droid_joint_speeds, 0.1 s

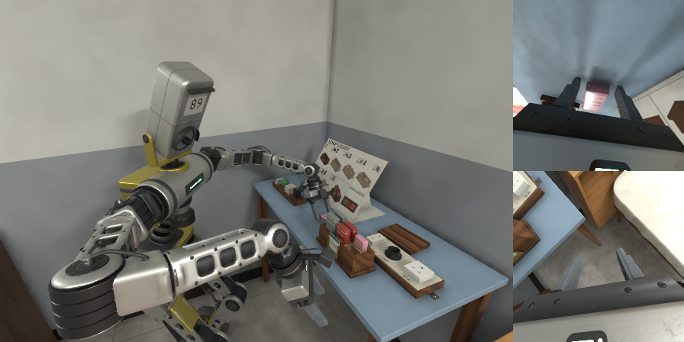R joints 112 56 -112 109 -101 61 52, 522 -236 151, 49 8 -87, 9 -99 -4, 62. L joints 61 63 -68 84 91 -62 -31, 526 338 18, 30 -32 -90, 72 69 0, 62. Torso joints 328. Base. Camera 510 -626 628, -26 89 -38, 96 26 -5

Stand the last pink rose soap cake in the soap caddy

[0.00, 0.00, 0.00, 0.00, 0.00, 0.00, 0.00, 0.43, -0.01, 0.01, -0.01, 0.03, -0.04, 0.03, 0.12, 0.74, 0.000, 0.000, 0.000, 0.00]
